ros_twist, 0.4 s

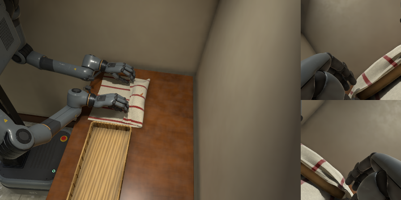R 584 -17 44, 70 -2 -71, 71 -2 70, 26, tips 17 25 124, 25 68 125, 6 67 125, -14 67 121. L 597 166 46, 70 -9 -70, -70 9 -71, 25, tips 17 -26 123, 25 -68 124, 6 -67 124, -14 -67 121. Base. Camera 673 -698 943, 4 64 -77, 100 4 8

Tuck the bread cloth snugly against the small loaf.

right_twist: {linear: {x: -0.015, y: -0.002, z: 0.037}, angular: {x: 0.00, y: 0.00, z: 0.00}}
right_gripper: {position: 0.024}
right_thumb: {thumb_x: 0.000, thumb_y: 0.000, thumb_z: 0.000}
right_index: {index_x: 0.000, index_y: 0.000, index_z: 0.000}
right_middle: {middle_x: 0.000, middle_y: 0.000, middle_z: 0.000}
right_ring: {ring_x: 0.000, ring_y: 0.000, ring_z: 0.000}
left_twist: {linear: {x: -0.017, y: 0.006, z: 0.065}, angular: {x: 0.03, y: 0.01, z: 0.06}}
left_gripper: {position: 0.025}
left_thumb: {thumb_x: 0.000, thumb_y: 0.000, thumb_z: 0.000}
left_index: {index_x: 0.000, index_y: 0.003, index_z: 0.000}
left_middle: {middle_x: 0.000, middle_y: 0.000, middle_z: 0.000}
left_ring: {ring_x: 0.000, ring_y: 0.000, ring_z: 0.000}
cmd_vel: {linear: {x: 0.000, y: 0.000}, angular: {z: 0.000}}
